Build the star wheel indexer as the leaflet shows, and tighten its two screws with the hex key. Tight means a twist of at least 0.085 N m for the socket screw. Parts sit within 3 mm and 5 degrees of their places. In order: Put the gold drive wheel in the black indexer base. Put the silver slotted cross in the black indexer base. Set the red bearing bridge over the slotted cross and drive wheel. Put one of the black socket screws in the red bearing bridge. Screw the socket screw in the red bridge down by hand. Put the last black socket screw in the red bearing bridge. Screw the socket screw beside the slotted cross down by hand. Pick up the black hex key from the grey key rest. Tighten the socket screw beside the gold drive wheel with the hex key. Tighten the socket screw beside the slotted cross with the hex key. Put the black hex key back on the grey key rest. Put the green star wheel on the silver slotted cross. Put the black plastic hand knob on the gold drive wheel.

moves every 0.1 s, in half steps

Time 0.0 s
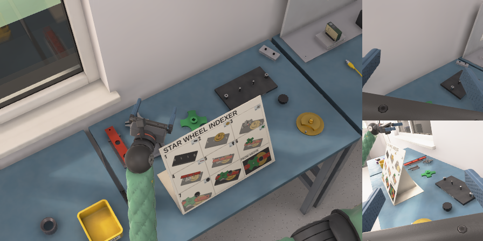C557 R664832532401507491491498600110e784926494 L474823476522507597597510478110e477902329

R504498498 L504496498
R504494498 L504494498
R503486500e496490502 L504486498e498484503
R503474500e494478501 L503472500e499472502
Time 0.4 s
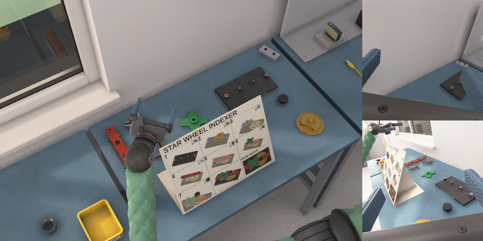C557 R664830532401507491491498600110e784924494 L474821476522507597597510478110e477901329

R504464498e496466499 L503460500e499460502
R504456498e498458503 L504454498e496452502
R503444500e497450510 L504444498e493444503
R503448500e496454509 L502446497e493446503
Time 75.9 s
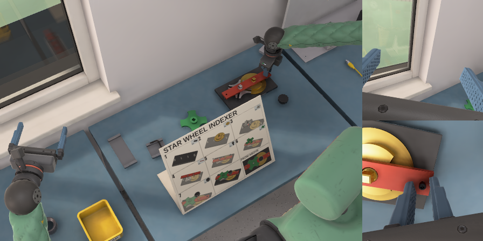C557 R584900571500600501556499583020e693796525 L400777426505507600599510494110e426857281

R503498500501392499500e490502504
R503498500501388499500
R501496499499388499500
R503498497499390499500e490502504
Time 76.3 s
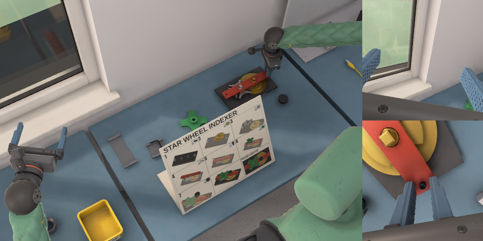C557 R584900571500600501467499595020e693797525 L399777426505507600599510494110e426857281

R503498500500388500500
R503498500501390499500
R504498499501390499500e490502504
R501498499500388500500
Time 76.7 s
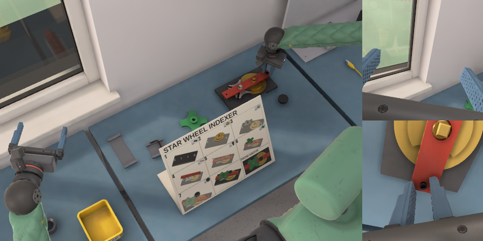C557 R585900571500600501408499540020e693797524 L400777426505507600599510494110e426857281

R501498499500392500500
R503500500500390497500e486502506
R503498500501388499500
R501496499500390500500
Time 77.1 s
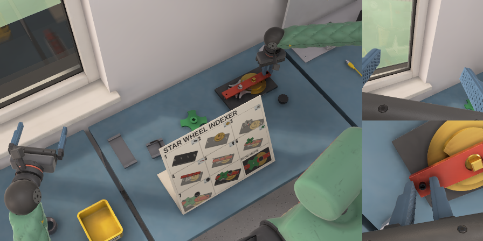C557 R585900571500600501409500459020e693797524 L399777426505507600599510494110e426857281

R504498499499392499500e490502504
R503498500501398499500
R501496499501434499500
R503498497500478500500
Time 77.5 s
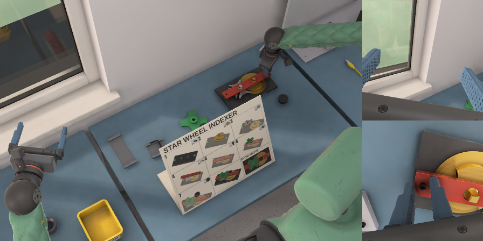C557 R585900571500600501447501415020e693797524 L400777426505507600599510494110e426857281

hold
R503500500500500500480
hold
hold
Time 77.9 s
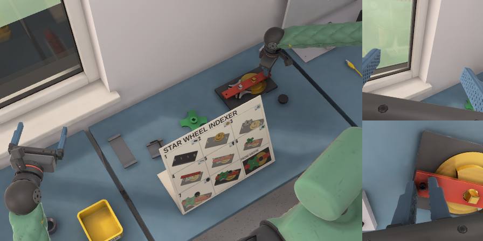C557 R584901571500600501447501415009e693797524 L400777426505507600599510494110e426857281

hold
hold
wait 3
R503496500500546500500
R503496500499592501500e484502507
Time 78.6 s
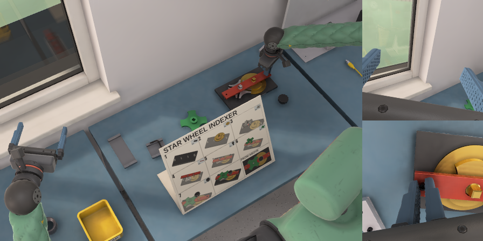C557 R584901571500600501430501429009e693798524 L399777426505507600599510494110e426857281

R503496500500610503500
R503496500501612501500e486498506
R503496500501612501500
R503496500499608501500e486500506
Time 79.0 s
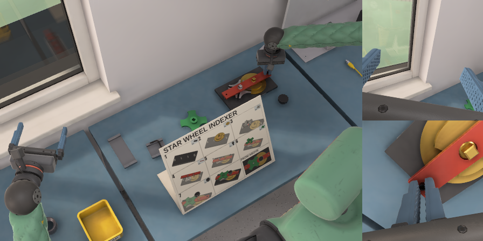C557 R584901571500600501400500504009e693797525 L399777426505507600599510494110e426857281

R503496500500610503500
R503498500501612501500
R504496499501610501500e486498506
R504496499500608503500
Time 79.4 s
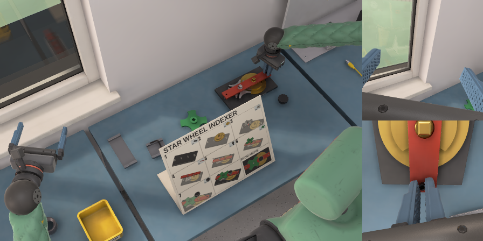C557 R584901571500600501435499576009e693797525 L400777426505507600599510494110e426857281

R504498499499610501500
R504498499499612501500e486500506
R504498499500612500500
R504498499500610500500
